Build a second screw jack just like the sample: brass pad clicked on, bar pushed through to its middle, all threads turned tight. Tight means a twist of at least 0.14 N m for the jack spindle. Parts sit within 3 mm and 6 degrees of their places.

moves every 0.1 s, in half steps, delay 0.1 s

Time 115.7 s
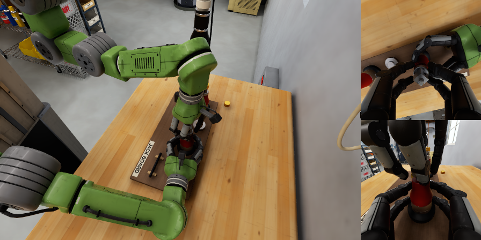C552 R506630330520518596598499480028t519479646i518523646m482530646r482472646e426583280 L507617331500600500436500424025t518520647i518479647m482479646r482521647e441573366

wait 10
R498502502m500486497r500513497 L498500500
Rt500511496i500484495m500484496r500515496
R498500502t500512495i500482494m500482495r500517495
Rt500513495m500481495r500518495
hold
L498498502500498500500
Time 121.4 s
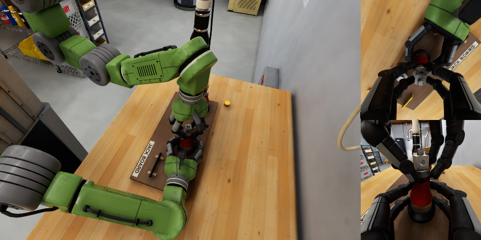C552 R506630330520518596598499480027t519479646i518522646m482529646r482472646e427582280 L507617331500600500403500476017t518516647i518483647m482482647r482517647e443581365

Lt500495500i500505500m500505500r500495500
Lt500500499i500506500m500505500r500495500
Lt500497499i500503499m500502499r500497499
Lt500492497i500510496m500509496r500491496
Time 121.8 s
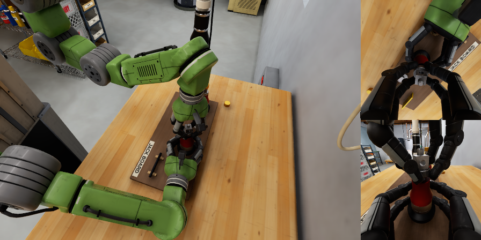C552 R506630330520518596598499480027t519479646i518522646m482529646r482472646e427582280 L507616331500600500403500476011t518514647i518487647m482487647r482513647e443581365

Lt500488496i500514493m500513494r500486493
hold
L498498502t500491496
hold
hold
Li500513494
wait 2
L498498502500538500500
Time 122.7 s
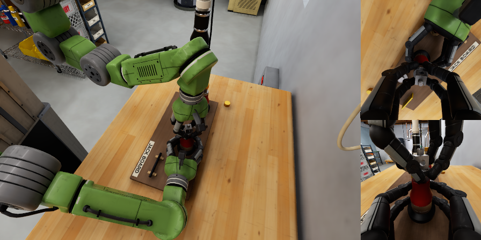C552 R506630330520518596598499480027t519479646i518522646m482529646r482472646e427582280 L507617331500600500403500476006t519510646i518488646m482489646r482511646e443581365

L498498502500574500500
L498498502500590500500i500514493m500511495r500487494
L498498502500590500500t499490496i500516493m500514494r500485494
L498498502500592500500t499489495i500518492m500515493r500484493
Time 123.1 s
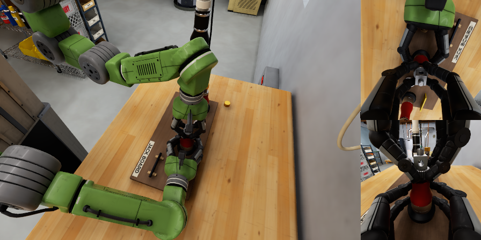C552 R506630330520518596598499480027t519479646i518522646m482529646r482472646e427582280 L507617331500600500402500518005t519510646i518488646m482490645r482510645e442579366

L498498500500592500500t499488494i500519491m500516492r500483492
L498498500500590500500m500517492r500482492
L498498500500590500500e502494500
L498498500500590500500
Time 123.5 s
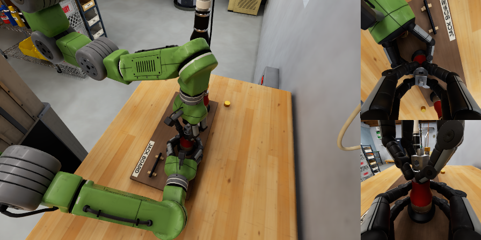C552 R506630330520518596598499480027t519479646i518522646m482529646r482472646e427582280 L507617331500600500429500570004t519509646i518489646m482490645r482510645e442576366

Ri501481493m501481495r501518495 L498498500500592500500e502502498
L498498500500592500500
Re502502500 L498498500500592500500e504504498
L498498500500590500500
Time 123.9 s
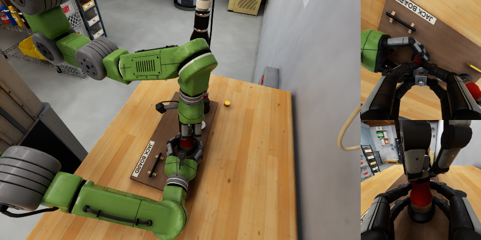C552 R506630330520518596598499480027t519479646i518522646m482529646r482472646e426583280 L507617331500600500496500600004t520509645i518489646m482491645r482509645e442576366

L498500500500590500500e500498500
Re502500500 L498500502500592500500e502502500
L498500502500592500500e502504498
L498500500500592500500e500500498
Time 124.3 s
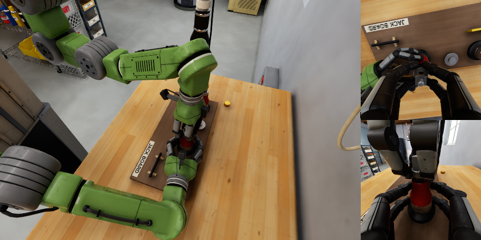C552 R506630330520518596598499480027t519479646i518522646m482529646r482472646e426582280 L507617331500600500558500581004t520509645i518489646m482491645r482509645e442576366

L496500500500592500500e500500498
L496500500500592500500e500500498
L498500500500590500500e502500498
L498500500500590500500e500500498
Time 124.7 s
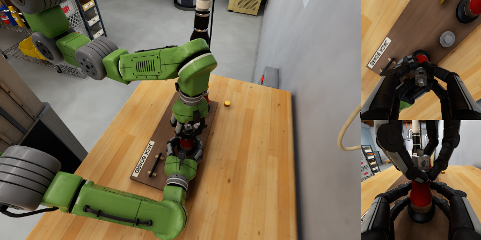C552 R506630330520518596598499480027t519479646i518522646m482529646r482472646e426582280 L507617331500600500596500527004t520509645i518489646m482491645r482509645e441576366

L496500502500592500500e500502498
L496500502500592500500e500502500
L498500502500592500500e500502500
Ri501482493m501482495r501518495 L498500502500590500500e500500500
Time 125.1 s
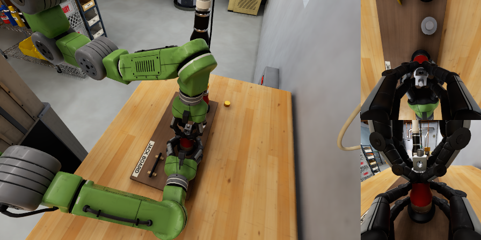C552 R506630330520518596598499480027t519479646i518522646m482529646r482472646e426582280 L507617331500600500592500462004t520509645i518489646m482491645r482509645e441576366

L498500502500590500500e500500500
L498500502500592500500e500502498
L498500502500592500500e500502498
L498500502500592500500e500500500
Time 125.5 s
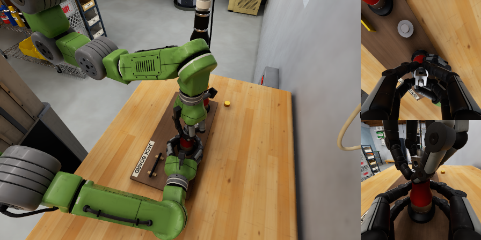C552 R506630330520518596598499480027t519479646i518522646m482529646r482472646e426582280 L507617331500600500549500413004t520509645i518489646m482491645r482509645e441576366

L498500502500592500500e500500500
Ri501482493m501482495r501518495 L498500502500590500500e500500500
Rt499513495i501482493m501482495r501518495 L498500502500590500500e502500500
Ri501482493m501482495r501518495 L498502502500592500500
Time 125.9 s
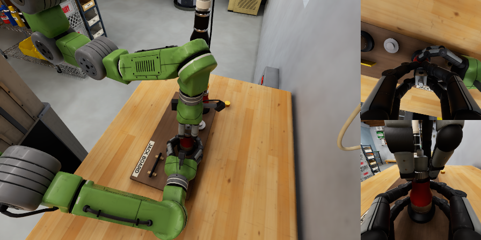C552 R506630330520518596598499480027t519479646i518522646m482529646r482472646e426582280 L507617331500600500492500400004t520509645i518489646m482491645r482509645e441576366

Ri501482493m501482495r501518495 L498502502500586500500
Ri501482493m501482495r501518495 L498502502500554500500e498496500
Ri501482493m501482495r501518495 L498502502500520500500
Ri501482493m501482495r501518495
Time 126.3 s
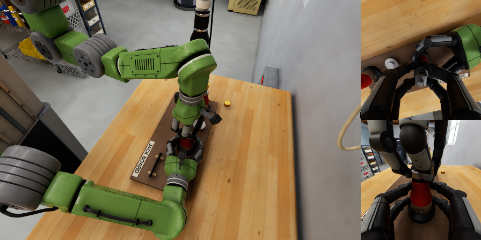C552 R506630330520518596598499480027t518479646i518522646m482529646r482472646e426582280 L507617331500600500435500424004t520509645i518489646m482491645r482509645e441574366

Ri501482493m501482495r501518495
Ri501482493m501482495r501518495 Lt499489495i500518492m500515493r500483492
Ri501482493m501482495r501518495 L496500502t499494497i500512495m500509496r500490495
Ri501482493m501482495r501518495 L496498502t499504500i500500499m500498500r500502499
Ri501482494m501482495r501518495 Lt499511501i500492501m500489502r500510501
Lt499512501i500491500m500488501r500511501
